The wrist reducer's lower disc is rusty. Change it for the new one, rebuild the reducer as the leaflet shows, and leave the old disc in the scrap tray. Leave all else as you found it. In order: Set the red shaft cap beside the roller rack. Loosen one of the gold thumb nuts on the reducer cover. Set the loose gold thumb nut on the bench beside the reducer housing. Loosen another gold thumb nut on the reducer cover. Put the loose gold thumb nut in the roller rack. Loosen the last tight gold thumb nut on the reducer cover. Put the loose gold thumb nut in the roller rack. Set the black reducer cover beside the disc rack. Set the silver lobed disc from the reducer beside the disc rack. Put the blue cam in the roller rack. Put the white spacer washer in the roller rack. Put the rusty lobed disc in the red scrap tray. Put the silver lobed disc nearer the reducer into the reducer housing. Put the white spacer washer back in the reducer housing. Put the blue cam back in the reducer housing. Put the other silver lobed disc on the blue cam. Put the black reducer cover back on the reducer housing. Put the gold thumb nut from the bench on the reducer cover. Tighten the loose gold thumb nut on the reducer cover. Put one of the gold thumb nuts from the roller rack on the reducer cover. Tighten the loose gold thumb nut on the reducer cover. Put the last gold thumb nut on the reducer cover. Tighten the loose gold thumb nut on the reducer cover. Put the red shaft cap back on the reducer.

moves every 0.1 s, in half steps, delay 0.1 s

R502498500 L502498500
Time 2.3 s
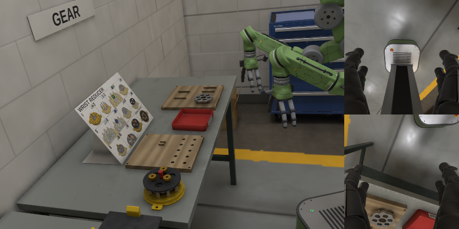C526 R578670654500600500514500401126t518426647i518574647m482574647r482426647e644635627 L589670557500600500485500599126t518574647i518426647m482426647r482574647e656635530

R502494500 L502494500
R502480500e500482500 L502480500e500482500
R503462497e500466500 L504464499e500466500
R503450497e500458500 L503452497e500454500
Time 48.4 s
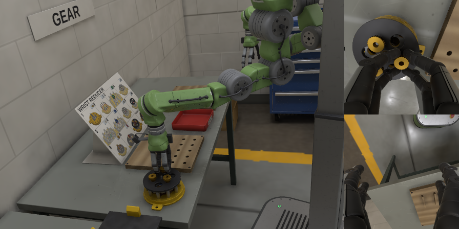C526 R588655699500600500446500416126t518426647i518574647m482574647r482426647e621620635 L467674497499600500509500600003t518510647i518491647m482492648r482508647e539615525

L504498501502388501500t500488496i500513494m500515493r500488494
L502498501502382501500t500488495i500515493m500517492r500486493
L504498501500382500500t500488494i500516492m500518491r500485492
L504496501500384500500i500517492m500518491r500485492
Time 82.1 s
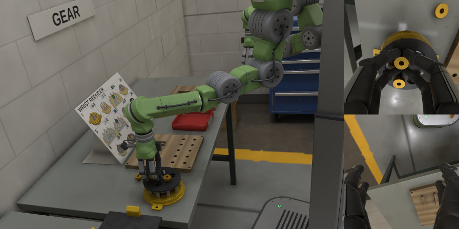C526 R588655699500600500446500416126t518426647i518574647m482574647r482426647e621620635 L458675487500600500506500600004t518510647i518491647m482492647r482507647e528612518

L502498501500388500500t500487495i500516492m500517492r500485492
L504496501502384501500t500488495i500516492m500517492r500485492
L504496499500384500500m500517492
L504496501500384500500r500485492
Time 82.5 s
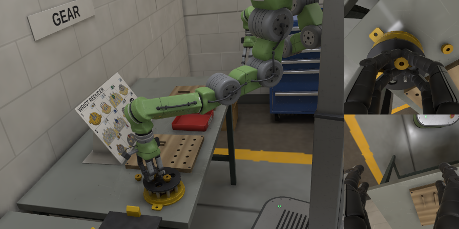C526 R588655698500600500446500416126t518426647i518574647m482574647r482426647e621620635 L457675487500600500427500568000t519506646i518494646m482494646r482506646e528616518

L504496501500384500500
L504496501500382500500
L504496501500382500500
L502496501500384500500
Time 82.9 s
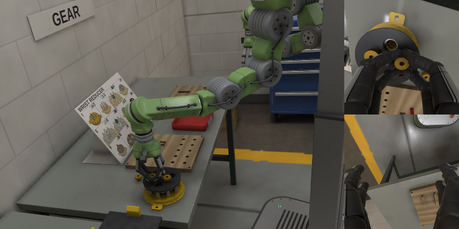C526 R588655699500600500446500416126t518426647i518574647m482574647r482426647e621620635 L458675487500600500400500497000t519506646i518494646m482494646r482506646e528619518

L502496501500384500500
L504496501500384500500
L504496499500384500500
L504496499500382500500
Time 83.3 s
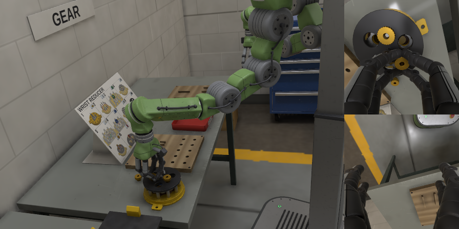C526 R588655699500600500446500416126t518426647i518574647m482574647r482426647e621620635 L457675487500600500439500421000t519506646i518494646m482494646r482506646e528622518

L504496499500382500500
L504496499501384498500
L504496501501384498500
L504496499500384500500
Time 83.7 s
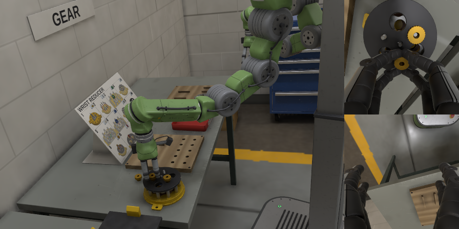C526 R588655699500600500446500416126t518426647i518574647m482574647r482426647e621620635 L457675487500600500524500403000t519506646i518494646m482494646r482506646e527625518

L504496499500384500500
L504496501500382500500
L504496501500382500500
L504496501500384500500
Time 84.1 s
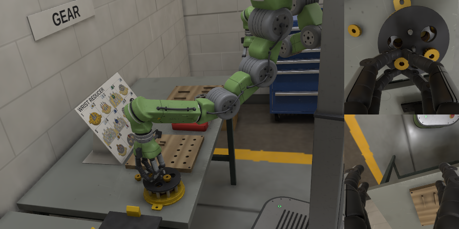C526 R588655699500600500446500416126t518426647i518574647m482574647r482426647e621620635 L457675487500600500595500468000t519506646i518494646m482494646r482506646e526628518

L504496501500384500500
L504496501500384500500
L504496501500384500500
L504496501500392500500
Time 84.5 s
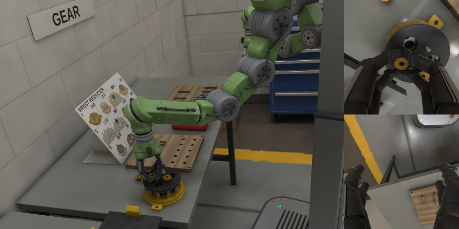C526 R588655699500600500446500416126t518426647i518574647m482574647r482426647e621620635 L457674487500600500585500553000t519506646i518494646m482494646r482506646e526630517

L504496501500432500500
L504496501499476502500
hold
hold
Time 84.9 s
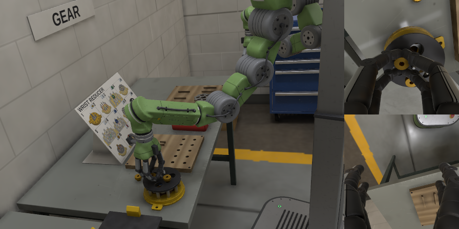C526 R588655699500600500446500416126t518426647i518574647m482574647r482426647e621620635 L457674487500600500564500576000t519506646i518494646m482494646r482506646e526631517

L504494501
L504492501500510500500t499495497i500509495m500510495r500491495
L504486501500550500500t499503500i500499499m500499499r500501499
L504478501500594500500t499509501i500493500m500492500r500508500
L504478501500614500500t499510501i500492500m500491500r500509500
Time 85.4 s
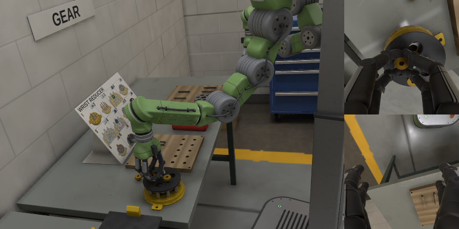C526 R588655698500600500446500416126t518426647i518574647m482574647r482426647e621620635 L457674487500600500582500557000t519507646i518492646m482493646r482508646e526630517

L506488502500616500500t500508501i500492501m500491501r500508501
L504498501500616500500t500503501i500496501m500495501r500504501
L502500501500616500500m500499500
L500500500500616500500t500499500i500501500r500499500
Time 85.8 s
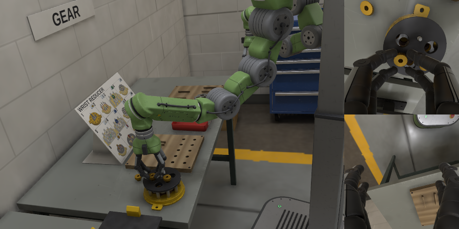C526 R589655699500600500446500416126t518426647i518574647m482574647r482426647e621620635 L458671487500600500598500483016t518516647i518484647m482485647r482516647e526628517

L502500501500616500500r500499500
L502498499500616500500
L504498501500616500500
L504498501500618500500
